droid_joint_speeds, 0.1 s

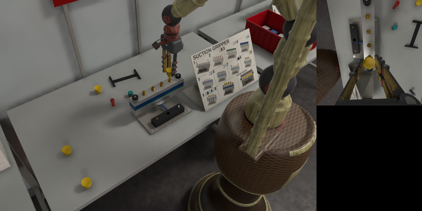R joints -13 -3 33 105 0 45 110, 483 104 221, 0 0 -100, 99 -13 0, 36. Torso joints 284. Base. Camera -195 831 1018, 50 -48 -72, -70 -72 -1

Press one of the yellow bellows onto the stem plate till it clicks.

[0.00, 0.00, 0.00, 0.00, 0.00, 0.00, 0.00, 0.82, 0.000, 0.000, 0.000, 0.00]
